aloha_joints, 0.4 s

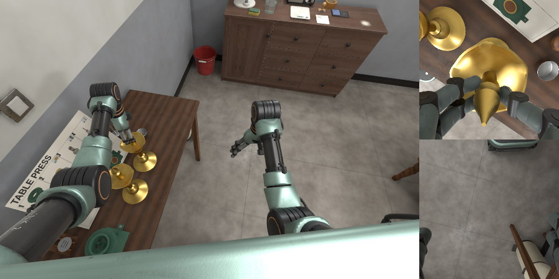R joints 13 -5 94 -5 -107 -90, 482 -208 1017, 0 0 -100, 0 100 0, 126, tips 0 -75 146, 12 74 147, -12 74 147. L joints 39 4 54 3 -95 -167, 601 280 1012, -5 1 -100, 96 28 -4, 16, tips 0 17 145, 12 -16 146, -12 -15 146. Torso joints 945. Base. Camera 124 -8 1693, 53 -5 -84, -10 -100 0
[0.672, 0.077, 0.943, 0.047, -1.660, -2.907, 0.12, 0.000, 0.017, 0.145, 0.012, -0.016, 0.146, -0.012, -0.015, 0.146, 0.220, -0.092, 1.647, -0.094, -1.866, -1.578, 1.00, 0.000, -0.075, 0.146, 0.012, 0.074, 0.147, -0.012, 0.074, 0.147, 0.945, 0.000, 0.000, 0.000]

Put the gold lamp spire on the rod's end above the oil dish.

[0.626, 0.086, 1.013, 0.065, -1.641, -2.822, 0.02, 0.000, 0.014, 0.143, 0.012, -0.013, 0.145, -0.012, -0.013, 0.145, 0.222, -0.093, 1.645, -0.096, -1.866, -1.578, 1.00, 0.000, -0.075, 0.146, 0.012, 0.074, 0.147, -0.012, 0.074, 0.147, 0.945, 0.000, 0.000, 0.000]
